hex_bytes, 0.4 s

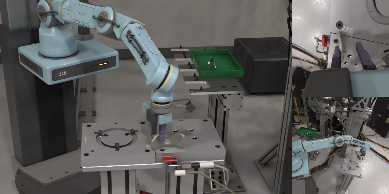R 47 706 1261, 0 100 0, -51 -1 86, 36. Base. Camera 1508, 0 42 91, 100 0 0

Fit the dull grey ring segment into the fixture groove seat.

80280B883800800800804800800800
